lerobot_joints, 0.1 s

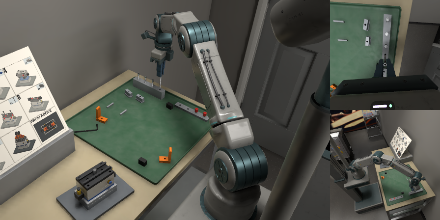R joints 32 52 -9 62 8 66 -49, 591 -392 128, 0 0 -100, 14 -99 0, 9. Torso joints 505. Base. Camera -101 662 922, 41 -67 -62, -81 -58 8
{"j1.pos": 32.0, "j2.pos": 52.5, "j3.pos": -8.9, "j4.pos": 61.6, "j5.pos": 7.9, "j6.pos": 66.3, "j7.pos": -48.8, "grip.pos": 8, "t1.pos": 505.4, "forward.pos": 0.0, "left.pos": 0.0, "turn_left.pos": 0.0}

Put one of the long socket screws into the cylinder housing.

{"j1.pos": 32.1, "j2.pos": 49.7, "j3.pos": -9.0, "j4.pos": 58.0, "j5.pos": 7.3, "j6.pos": 72.7, "j7.pos": -48.3, "grip.pos": 0, "t1.pos": 505.5, "forward.pos": -0.1, "left.pos": 0.0, "turn_left.pos": 0.0}
